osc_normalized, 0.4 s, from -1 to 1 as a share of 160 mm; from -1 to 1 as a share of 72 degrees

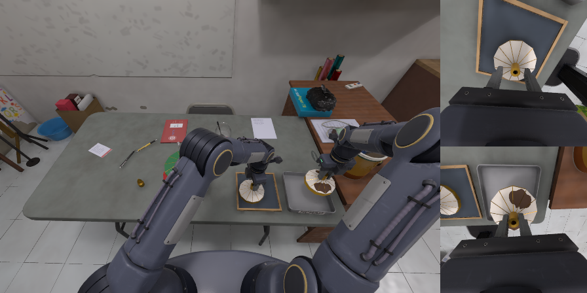R 432 -439 175, 0 0 -100, 0 -100 0, 21. L 459 -164 87, 0 0 -100, -99 -15 0, 46. Base. Camera 52 -4 802, 66 -2 -75, -3 -100 0

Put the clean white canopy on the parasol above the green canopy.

[0.000, 0.000, -0.002, 0.000, 0.000, 0.000, 1.00, -0.001, 0.004, -0.093, 0.000, 0.000, 0.000, 0.16, 0.000, 0.000, 0.000]
